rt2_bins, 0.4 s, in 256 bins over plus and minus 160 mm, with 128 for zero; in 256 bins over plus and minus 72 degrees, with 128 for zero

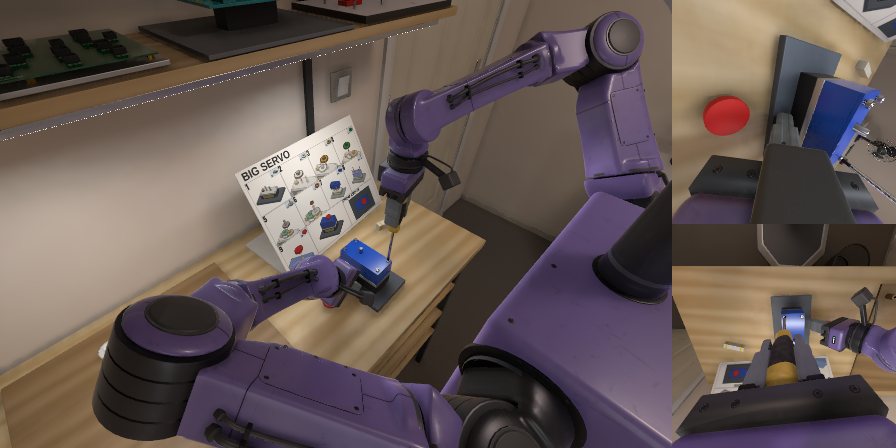R 386 -32 1096, 1 -1 -100, -24 97 -1, 30. L 418 46 889, 7 -63 -77, 8 -77 64, 0. Base. Camera 108 388 1523, 54 -49 -68, -67 -75 1

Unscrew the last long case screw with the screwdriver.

0 128 129 128 129 129 213 200 128 128 128 128 128 128 254 128 128 128
